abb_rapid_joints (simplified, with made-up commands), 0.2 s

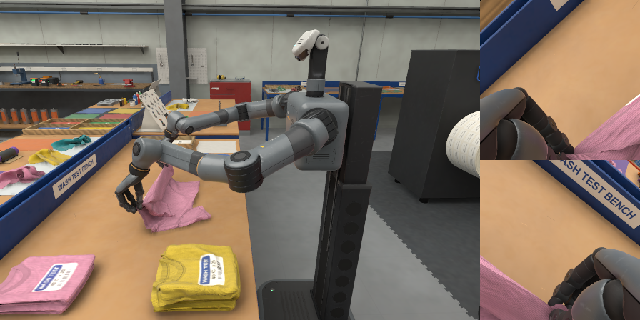R joints 58 54 -59 90 58 -70 50, 672 -208 99, -21 1 -98, 98 -2 -21, 0, tips 18 46 120, 25 60 125, 6 58 125, -13 52 121. L joints 59 51 -59 86 58 -70 46, 680 193 99, -21 1 -98, -98 3 21, 0, tips 15 -39 124, 24 -52 125, 6 -52 126, -13 -47 121. Torso joints 651. Base. Camera 328 1097 606, 0 -94 -35, -100 0 1
T_ROB_R: MoveAbsJ [57.8,53.9,-59.2,89.7,57.8,-69.9,49.9], v10, fine, tool0;
T_ROB_R: g_MoveTo 0.0;
T_ROB_R: Set_thumb [18.1,45.7,120.3];
T_ROB_R: Set_index [24.7,60.4,125.0];
T_ROB_R: Set_middle [5.6,57.6,124.6];
T_ROB_R: Set_ring [-13.0,52.0,121.0];
T_ROB_L: MoveAbsJ [59.3,50.8,-59.3,86.5,58.3,-70.1,46.2], v10, fine, tool0;
T_ROB_L: g_MoveTo 0.0;
T_ROB_L: Set_thumb [15.2,-38.6,124.4];
T_ROB_L: Set_index [23.9,-51.8,125.3];
T_ROB_L: Set_middle [5.6,-52.2,125.6];
T_ROB_L: Set_ring [-12.6,-47.3,120.9];
Set_torso [651.0];
Set_base [0.0,0.0,0.0];

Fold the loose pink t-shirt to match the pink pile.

T_ROB_R: MoveAbsJ [58.4,49.9,-60.4,82.3,56.5,-66.3,47.4], v150, fine, tool0;
T_ROB_R: Set_thumb [21.3,66.8,109.0];
T_ROB_R: Set_index [22.7,39.2,116.0];
T_ROB_R: Set_middle [5.6,47.6,119.8];
T_ROB_R: Set_ring [-13.2,52.8,121.1];
T_ROB_L: MoveAbsJ [60.2,46.1,-60.7,78.0,57.0,-66.3,43.5], v200, fine, tool0;
T_ROB_L: Set_thumb [21.5,-75.6,105.9];
T_ROB_L: Set_index [21.8,-28.5,114.2];
T_ROB_L: Set_middle [5.6,-40.0,118.8];
T_ROB_L: Set_ring [-12.9,-47.2,120.9];
